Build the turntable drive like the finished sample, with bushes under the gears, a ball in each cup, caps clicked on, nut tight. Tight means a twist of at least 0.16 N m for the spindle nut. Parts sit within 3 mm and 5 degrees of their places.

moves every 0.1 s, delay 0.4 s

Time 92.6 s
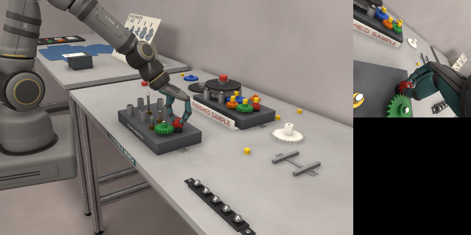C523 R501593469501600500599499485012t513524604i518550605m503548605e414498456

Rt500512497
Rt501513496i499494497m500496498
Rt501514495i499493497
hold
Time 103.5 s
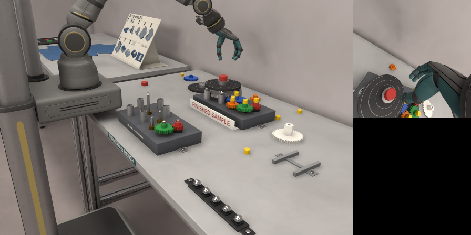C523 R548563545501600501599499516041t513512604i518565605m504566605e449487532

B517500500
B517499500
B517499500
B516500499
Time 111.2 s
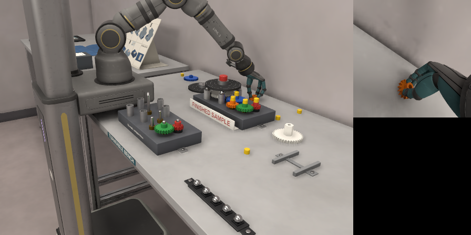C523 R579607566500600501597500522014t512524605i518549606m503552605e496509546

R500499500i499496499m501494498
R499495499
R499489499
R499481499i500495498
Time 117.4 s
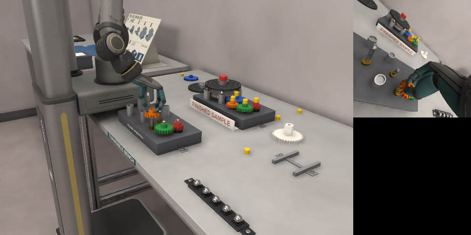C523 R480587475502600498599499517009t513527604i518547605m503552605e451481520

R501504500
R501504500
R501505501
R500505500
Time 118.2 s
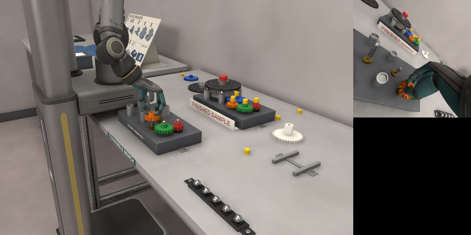C523 R480590475502600498599499517009t513527604i518547605m503552605e453482518

R501505501
R501505501
R501505501
R501505501
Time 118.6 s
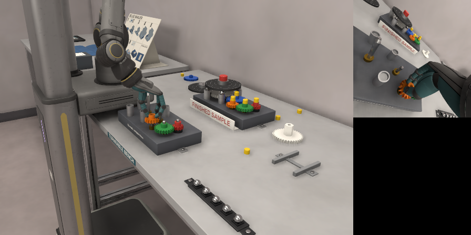C523 R480592474502600498599499517009t513527604i518547605m503552605e454483516

R501504501
R501505500
hold
R501503500
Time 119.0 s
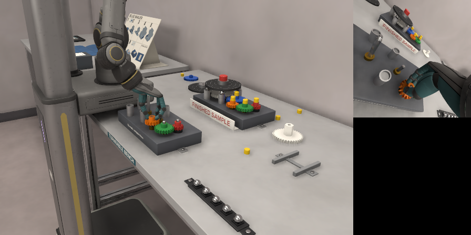C523 R480593475502600498599499517010t513527604i517547605m503551604e455483515

hold
hold
hold
Rt499509497i500498499m501494497
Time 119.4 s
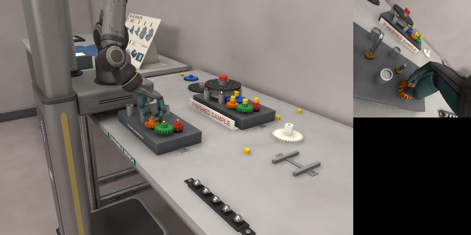C523 R480595474502600498599499517010t513527604i517547605m503551604e456484514

Rt500503499i500499500m500498499
Rt500499500i500501500m500501500
Rt500499500i500501500m500501500
Rt500498500i500502500m500502500
Rt500498500i500503500m500502500
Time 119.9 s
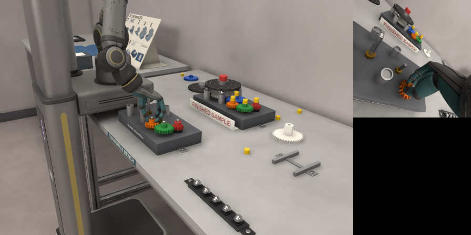C523 R480595474502600498599499517010t513527604i517547605m503552605e456484514

Rt500494500i500509500m500506500
Rt500489500i500514500m500511500
Ri500514500
Rm501507500
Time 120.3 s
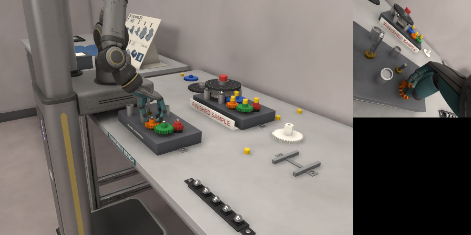C523 R480595474502600498599499517014t513524604i517549605m503554605e456484514

hold
hold
R501499501
R501496501
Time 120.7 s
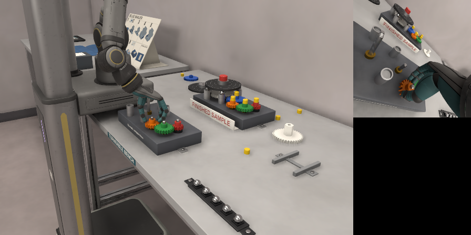C523 R480595474502600498599499517036t513515604i517563605m503564605e456484514

R501490501
R503480501
R506471502
R514462507
R522458512
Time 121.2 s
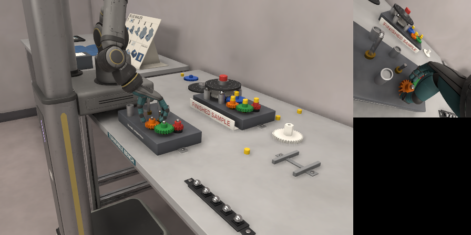C523 R480594474502600498599499517040t513513604i517565605m504566605e455484515

R533459521500498500500
R542463527500497500500
R550470532500495500500
R555476534500494500500
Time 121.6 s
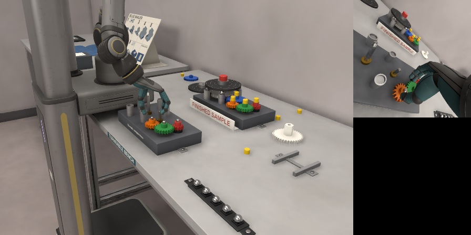C523 R483585475502600498599499517040t513513604i517565605m504566605e450480523

R556483537500492500500
R555487539500490500500
R552489542500489499500
R550489545501489499500
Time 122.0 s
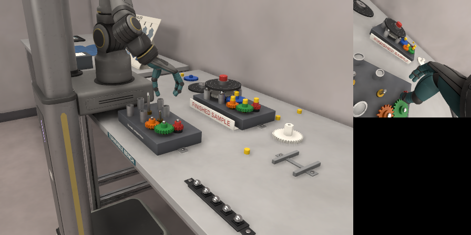C523 R495574484501600498598499520040t513513604i517565605m504566605e444478532

R546491549501488500500
R541492553501488500500
R534495559500487500500
R526497564500487500500
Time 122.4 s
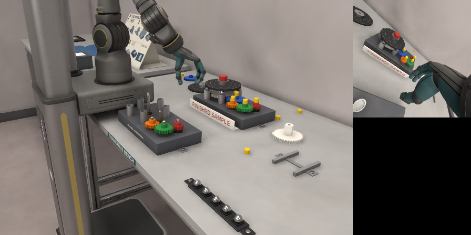C523 R512570496501600497595500530040t513513604i517566605m504566605e445478534

R519499568500486500500
R514500570501485500500
R513501570501485500500
R512502570501485500500
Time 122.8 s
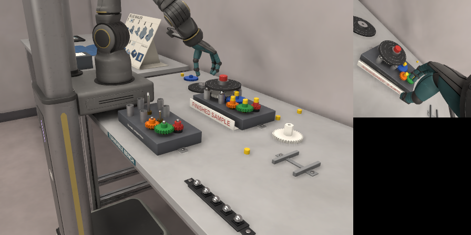C523 R525567513501600498590500543040t513513604i517566605m504566605e446478535

R512502570501485500500
R510501569501485500500
R508501569501485500500
R505502569501485500500
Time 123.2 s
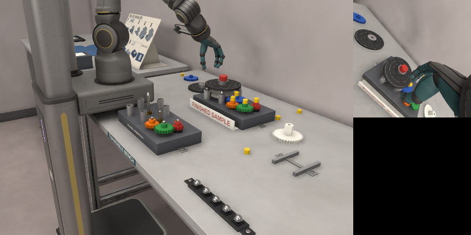C523 R529567535501600498582500557040t513513604i517566605m504566605e447478537

R502504569501485501500
R499505569501485500500
R496508569501485500500
R493510569501486500500
